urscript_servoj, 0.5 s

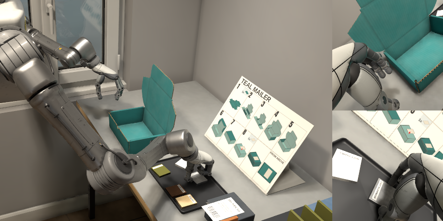R joints 28 40 -51 86 20 -48 48, 671 -260 751, 2 0 -100, 99 14 2, 27, tips 14 20 125, 17 80 122, 7 47 75, -11 44 67. L joints 14 62 -49 129 23 -52 59, 491 240 863, -5 -17 -98, -97 26 0, 53, tips 13 -16 134, 25 -85 136, 6 -86 135, -11 -86 131. Torso joints 791. Base. Camera -51 -1369 1775, 40 77 -50, 91 -42 8
servoj([0.4823, 0.6914, -0.8859, 1.5075, 0.3434, -0.8338, 0.8366]) # right
rq_move(188) # right
set_thumb([0.014, 0.020, 0.125]) # right
set_index([0.017, 0.080, 0.122]) # right
set_middle([0.007, 0.047, 0.075]) # right
set_ring([-0.011, 0.044, 0.067]) # right
servoj([0.2433, 1.0885, -0.8599, 2.2487, 0.4058, -0.9152, 1.0267]) # left
rq_move(124) # left
set_thumb([0.013, -0.016, 0.134]) # left
set_index([0.025, -0.085, 0.136]) # left
set_middle([0.006, -0.086, 0.135]) # left
set_ring([-0.011, -0.086, 0.131]) # left
set_torso([0.791])
set_base([0.000, 0.000, 0.0000])

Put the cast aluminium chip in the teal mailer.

servoj([0.5217, 0.7838, -0.8663, 1.6854, 0.4179, -0.9674, 0.8581]) # right
rq_move(226) # right
set_thumb([0.015, 0.026, 0.123]) # right
set_index([0.018, 0.074, 0.122]) # right
set_middle([0.007, 0.048, 0.072]) # right
set_ring([-0.010, 0.044, 0.065]) # right
servoj([0.2424, 1.0895, -0.8591, 2.2508, 0.4050, -0.9157, 1.0274]) # left
rq_move(125) # left
set_thumb([0.013, -0.017, 0.134]) # left
set_middle([0.006, -0.085, 0.135]) # left
set_ring([-0.011, -0.085, 0.131]) # left
set_base([0.000, 0.000, -0.0003])
